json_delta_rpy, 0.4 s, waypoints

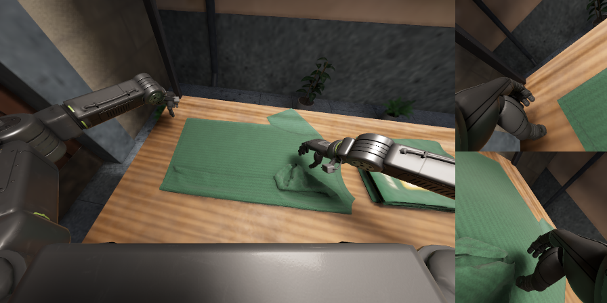R 403 -283 897, 0 0 -100, 95 31 0, 44, tips 12 11 105, 18 67 105, 4 67 105, -10 68 102, -23 69 92. L 652 235 907, 4 0 -100, -100 0 -4, 44, tips 12 -11 105, 18 -68 105, 3 -68 105, -10 -68 102, -24 -70 92. Base. Head 0 56. Camera 125 -1 1363, 56 0 -83, 0 -100 0

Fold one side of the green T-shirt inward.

{"right": {"position": {"x": 5.9, "y": 18.2, "z": -58.0}, "rotation": {"roll": -0.9, "pitch": 2.9, "yaw": -19.5}, "thumb": {"thumb_x": 0.1, "thumb_y": 0.3, "thumb_z": 0.0}, "index": {"index_x": -0.1, "index_y": -0.1, "index_z": 0.0}, "ring": {"ring_x": 0.0, "ring_y": 0.1, "ring_z": 0.0}, "little": {"little_x": 0.4, "little_y": 0.2, "little_z": -0.1}}, "left": {"position": {"x": -0.2, "y": 0.2, "z": 0.2}, "thumb": {"thumb_x": 0.1, "thumb_y": 0.0, "thumb_z": 0.0}, "index": {"index_x": 0.0, "index_y": -0.1, "index_z": 0.0}, "ring": {"ring_x": 0.0, "ring_y": -0.1, "ring_z": 0.0}, "little": {"little_x": 0.1, "little_y": -0.2, "little_z": 0.0}}, "base": {"forward": 0.1, "left": 0.0, "turn_left": 0.0}}
